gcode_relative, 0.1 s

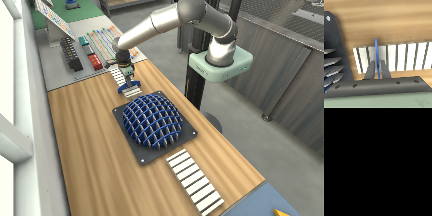R -98 -519 51, 1 0 -100, -100 -1 -1, 16. Base. Camera 662 -721 674, -59 32 -74, 49 87 -2

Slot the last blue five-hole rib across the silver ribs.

G91 G1 X0.0 Y-0.5 Z-1.4
